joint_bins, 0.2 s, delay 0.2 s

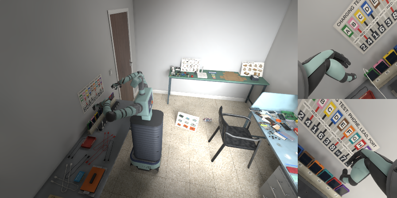R joints 87 88 -67 132 73 -79 99, 498 -241 1145, 34 0 -94, 94 0 34, 8, tips 14 25 90, 15 54 91, 5 36 62. L joints 101 89 -84 132 70 -73 102, 497 237 1146, 34 -1 -94, -94 0 -34, 28, tips 13 -19 105, 18 -60 105, 4 -60 105. Torso joints 276. Base. Camera -352 1379 2147, 18 -81 -55, -98 -21 -1

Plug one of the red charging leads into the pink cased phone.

128 128 128 128 128 129 128 23 128 128 128 128 128 128 128 128 128 128 128 128 128 128 128 128 89 128 128 128 128 128 128 128 128 128 128 120 151 128
